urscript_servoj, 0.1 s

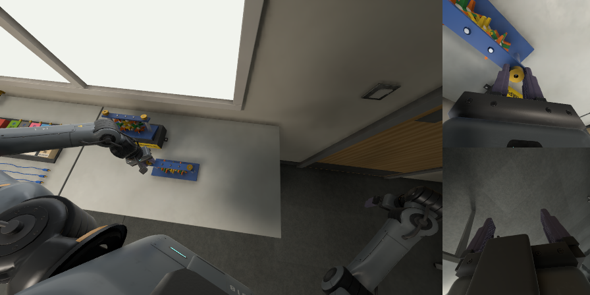R joints 19 25 15 81 -3 -101 -14, 501 -584 182, -2 -33 -94, -11 -94 33, 94. L joints 66 96 -108 126 -53 -20 166, 219 441 126, 0 -1 -100, -79 61 0, 28. Torso joints 540. Base. Head 28 69. Camera 210 26 847, 32 17 -93, 46 -89 0
servoj([0.3397, 0.4387, 0.2654, 1.4075, -0.0489, -1.7543, -0.2390]) # right
rq_move(0) # right
servoj([1.1587, 1.6717, -1.8786, 2.2022, -0.9325, -0.3577, 2.8905]) # left
rq_move(178) # left
set_torso([0.540])
set_base([0.000, 0.000, 0.0000])
set_head([0.4817, 1.1998])

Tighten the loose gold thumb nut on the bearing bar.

servoj([0.3390, 0.4381, 0.2653, 1.4084, -0.0488, -1.7546, -0.2388]) # right
servoj([1.1355, 1.6717, -1.8565, 2.2005, -0.9321, -0.3544, 2.5696]) # left
rq_move(194) # left
set_base([0.000, 0.000, 0.0001])
